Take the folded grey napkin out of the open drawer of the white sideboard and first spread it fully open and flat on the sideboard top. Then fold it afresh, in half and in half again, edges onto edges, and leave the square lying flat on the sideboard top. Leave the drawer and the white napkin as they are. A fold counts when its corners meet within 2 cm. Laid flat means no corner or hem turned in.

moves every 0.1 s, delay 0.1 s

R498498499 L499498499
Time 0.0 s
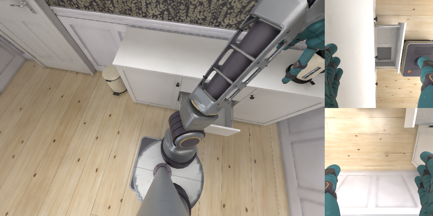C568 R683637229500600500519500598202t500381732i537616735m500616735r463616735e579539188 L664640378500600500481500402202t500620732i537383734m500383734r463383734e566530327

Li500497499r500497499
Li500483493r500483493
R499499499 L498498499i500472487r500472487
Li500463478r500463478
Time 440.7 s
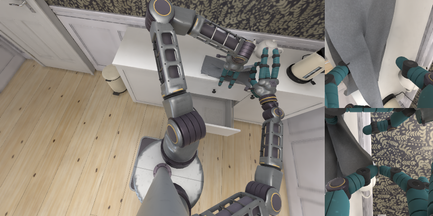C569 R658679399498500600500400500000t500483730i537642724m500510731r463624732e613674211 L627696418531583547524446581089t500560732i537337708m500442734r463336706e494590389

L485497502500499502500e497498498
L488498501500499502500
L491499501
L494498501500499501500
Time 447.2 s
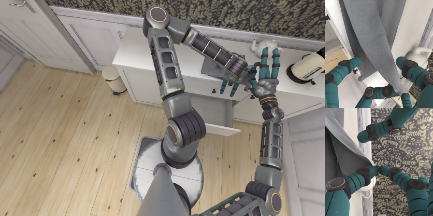C569 R658679399498500600500400500000t500483730i537642724m500510731r463624732e613674211 L632698401546575547524438575089t500560731i537336707m500443735r463336707e490599391

hold
hold
hold
L500498503500499501500
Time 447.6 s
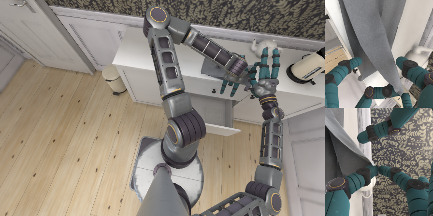C569 R658679399498500600500400500000t500483730i537642724m500510731r463624732e613674211 L633698401547575547524438575089t500560731i537336707m500443735r463336707e490599391

L502499506500498501500
L505499510499497502500
L505499512498497503500
R499498499 L506499513498497503500e516498503
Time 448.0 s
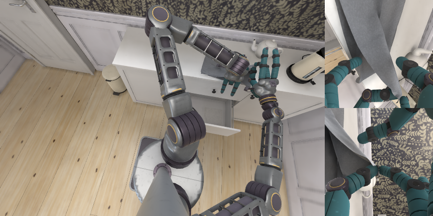C569 R658679399498500600500400500000t500483730i537642724m500510731r463624732e613674211 L634699404544576548523439576089t500560731i537336706m500442735r463336707e493599392

R499498498 L504499514498496503500e514502504
R499499498 L503499514498496503500
R499499497 L502499515499497502500
R498500495 L500499515499497502500
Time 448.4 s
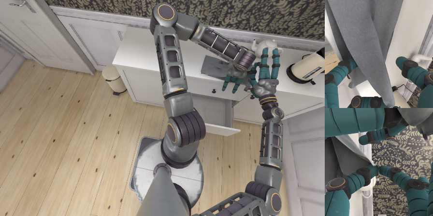C569 R658679399498500600500400500000t500483730i537642724m500510731r463624732e612674210 L636699410538580547522443579089t500560731i537336706m500442735r463336707e499597393

R498502492 L498498514499497503500
R499504489 L495498511500496504500
R499506487 L491498508500495504500
R498506486 L489499504500494504500e511499501
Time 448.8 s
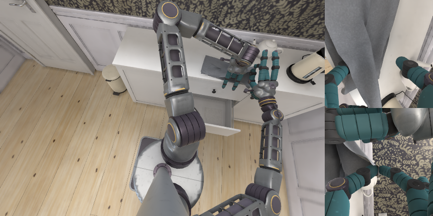C569 R658681396498500600500400500000t500483730i537642724m500510731r463624732e613676207 L635700416531582547521445581089t500560731i537336706m500442735r463336707e503595393

R497506486 L489498503501495504500e510499501
R498507486500501500500 L488498503501496504500e507499501
R498507486500502500500 L487498503501496503500
R497507486500502500500 L486498503501496503500
